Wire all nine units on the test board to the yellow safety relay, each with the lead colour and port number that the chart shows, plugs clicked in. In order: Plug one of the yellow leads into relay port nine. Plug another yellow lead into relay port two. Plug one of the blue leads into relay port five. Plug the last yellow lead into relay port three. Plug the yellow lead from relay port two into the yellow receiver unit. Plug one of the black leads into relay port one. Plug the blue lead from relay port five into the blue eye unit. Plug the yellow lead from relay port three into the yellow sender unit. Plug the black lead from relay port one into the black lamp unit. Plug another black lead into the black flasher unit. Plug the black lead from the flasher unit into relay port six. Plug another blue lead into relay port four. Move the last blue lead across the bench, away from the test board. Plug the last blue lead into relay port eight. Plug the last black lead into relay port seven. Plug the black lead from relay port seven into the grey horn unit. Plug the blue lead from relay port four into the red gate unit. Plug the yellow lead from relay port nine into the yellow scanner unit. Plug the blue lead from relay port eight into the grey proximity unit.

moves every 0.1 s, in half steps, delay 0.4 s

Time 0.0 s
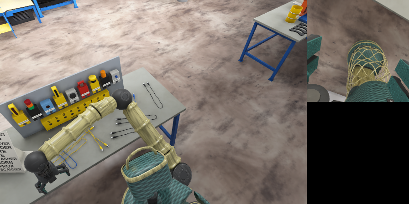C550 R382759338500600500570500572112e461705429

hold
B504500505
B515500518
R496502499 B528501536
B539502551
B547503560
R499500497 B551503564
B550503562
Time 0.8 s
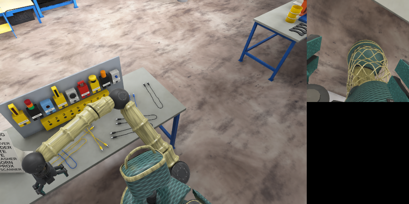C550 R379758336499600500567500574112e456705430

B545502556
B536501543
B523501528
R507496500
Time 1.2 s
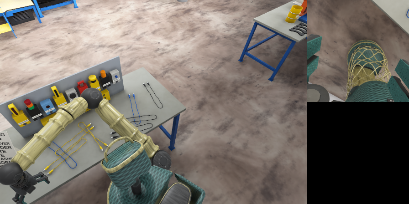C550 R361759326500600500554500584112e421705430

R506496502
hold
hold
hold
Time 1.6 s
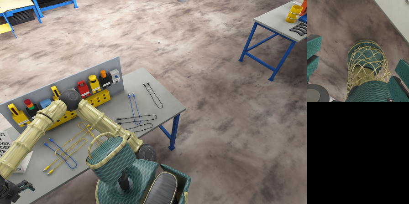C550 R347759315500600500542500591112e393705426

hold
hold
hold
hold
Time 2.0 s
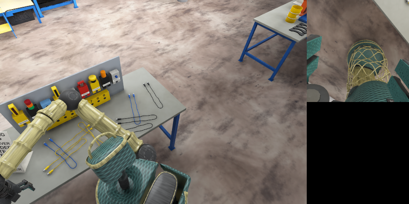C550 R347759316500600500543500590112e393705427

R504502508506502509500
R512504518514504519500
R519508532525506534500
R523512542535506545500
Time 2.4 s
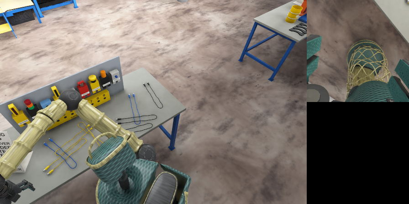C550 R347759315500600500543500590112e393705427

R525510546536506546500
R523508542534506542500
R514506533525504531500
R507504522518502519500
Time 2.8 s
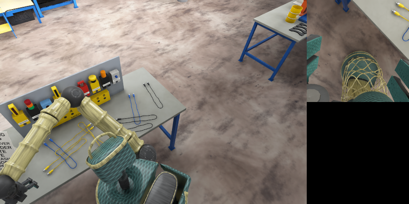C550 R350760321482597514546496589112e399698426

R502502511
R501502503503500502500
hold
hold
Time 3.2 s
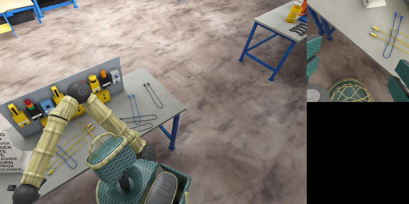C550 R354762328460585533551491586112e411684421

hold
R500500500
R498502503504498501500
R494506506507494500500
R492510509509490501500e504494493
R488514514513486502500e508490491
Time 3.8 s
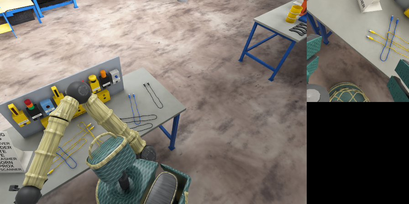C550 R354762329456582537551489585112e412682419

R486516517518482502500e509490490
R483518518522478500500e508490488
R481520521524476500500e509490487
R479522527529472500500e510488485
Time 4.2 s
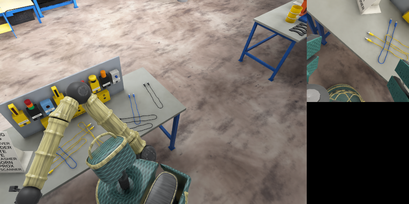C550 R353763330455581538549486586112e412682419

R479522532534470499500e513486485
R479520534538468497500e512484482
R478522536541466496500e515484481
R478522540545464494500e516482480
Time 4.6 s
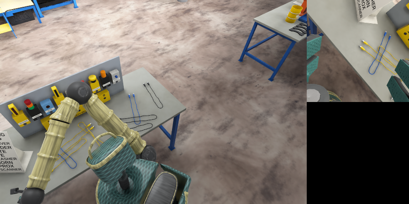C550 R349768335448574543534472590112e414680416

R477524545549460492500e518482481
R473526547550456490500e519482482
R468530548547454491500e520484492
R465536541536452493500e517492507
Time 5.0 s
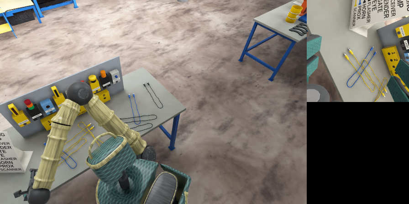C550 R345772341440564548515450586112e417677412

R463542530518452495500e515498527
R468548519502454494500e513504545
R478552512494454491500e511510556
R488558507491454489500e512512561
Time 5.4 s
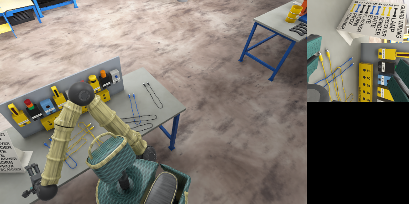C550 R338778352427550547484421559112e420673409

R504562505490452486500e512514561
R519564508491452484500e515514561
R530564516495452482500e520510557
R536562529503454481500e526504544
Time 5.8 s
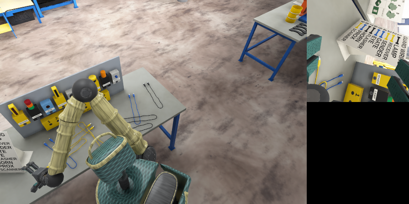C550 R331788357417551523462418544112e423674416

R540556548511456481500e533494530
R541550568518458481500e540484515
R548546583522460481500e543478505
R556544593525462481500e543476497
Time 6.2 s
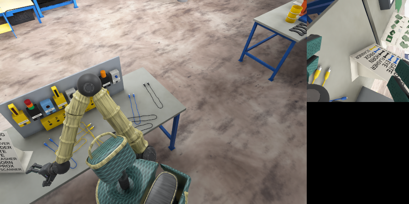C550 R334802359420560492441425530112e426676428

R562540597527466477500
R570538600527470475500
R578534603525472473500
R582528604523474472500
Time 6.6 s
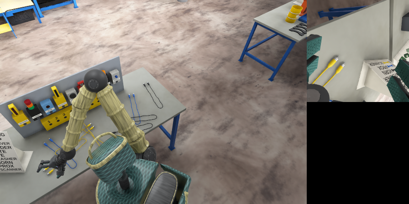C550 R343814373434572477426433500112e433674432

R583524602523478472500
R584518597523480472500e532480481
R581514591521482473500e529484486
R581510588521486473500e524486485
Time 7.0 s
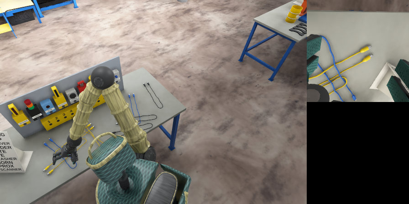C550 R356821392451584477420446472112e443670433

R575504579517488475500e521486483
R570500569516490477500e517488485
R562500559515492478500e514490486
R553498550512492482500e511492488
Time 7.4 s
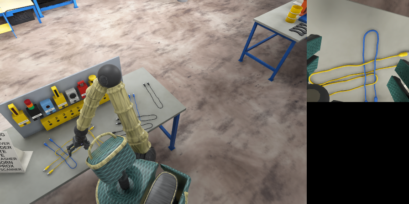C550 R377826416474595486419470449112e451667433

R543498541510494485500
R532496531508496488500
R521498519506498492500
R510498509
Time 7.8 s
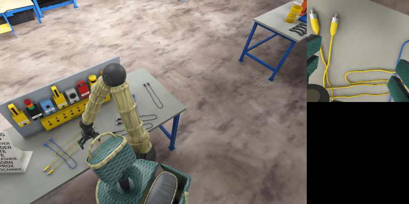C550 R393827431491599495420489440112e457665432

hold
hold
hold
hold
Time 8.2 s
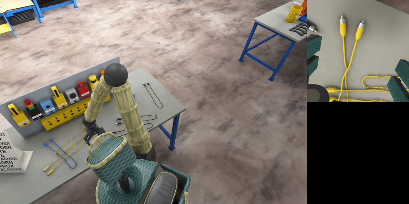C550 R400827439499600500422499437112e459664431

hold
hold
hold
R499514497500500500460
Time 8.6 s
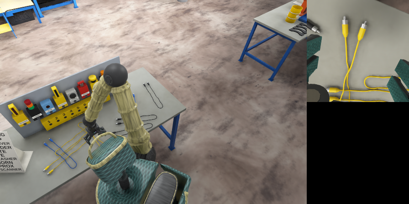C550 R401827439500600500422500437112e458664430

R501530496500500500460
R501548496500500500460
R501556496500500500460
R501546496500500500461
R499530497
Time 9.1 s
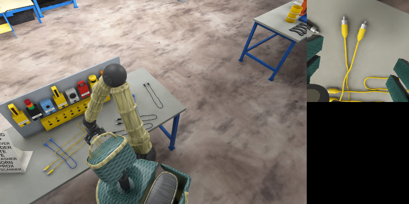C550 R401829439500600500422500437100e457664431

R499514497
hold
R500500500
hold
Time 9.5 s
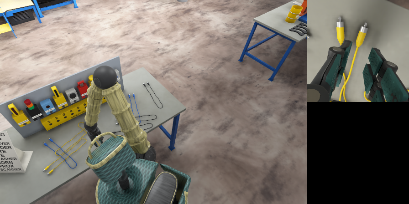C550 R401839438500600500422500437029e445669432

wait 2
R501512498500502500492
R503528499500504500500
R503542499501504498500
R501546498500504500500
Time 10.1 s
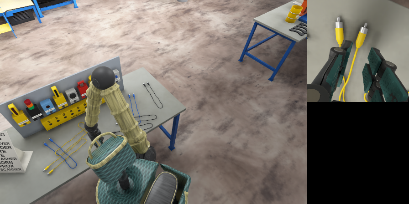C550 R401840438500600500422500437029e442670432

R501538498
R501524498
R500512500
hold
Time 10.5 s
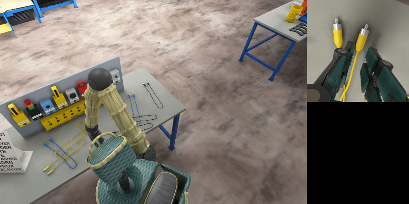C550 R401846438500600500421500439021e436673432

hold
hold
R501498498500502500478
hold
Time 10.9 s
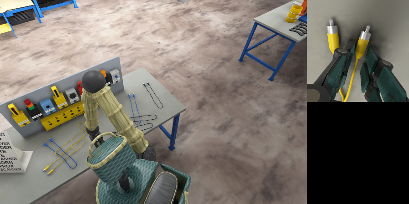C550 R401852438500600500420500439021e429677433

hold
hold
R500494500
R500482500
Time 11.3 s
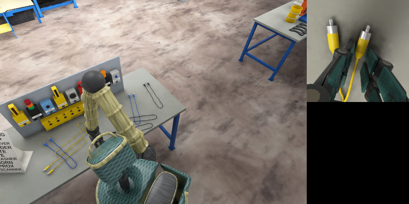C550 R401852438500600500420500440021e429677433

R500470500
R498464499
R498470499
R498484499
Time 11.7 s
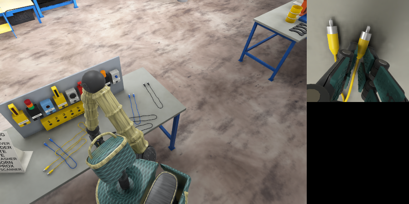C550 R401851438500600500420500440013e429676433

hold
hold
hold
hold
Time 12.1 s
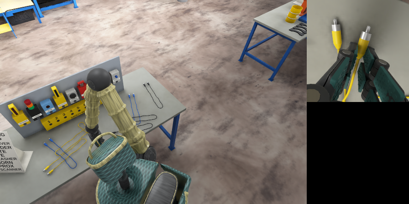C550 R401845438500600500420500440013e437672432

R500482500
R502460501500502500500
R505436511500516500500e571464485
R510424524501530498500e584462479
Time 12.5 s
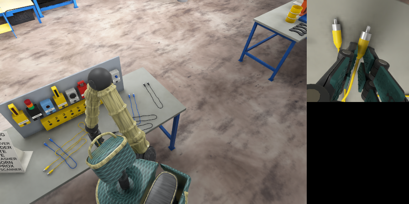C550 R401844438500600500420500440013e438672432

R513430545501542498500e582470490
R517446564498550499500e564480498
R521466577498554499500e542490502
R521478579501556498500
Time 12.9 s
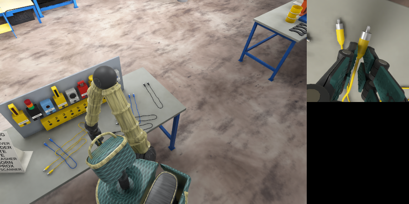C550 R401839438500600500419500442013e447667431

R524486576501558498500
R525490574501560498500
R525496574501560498500
R522500571501562498500
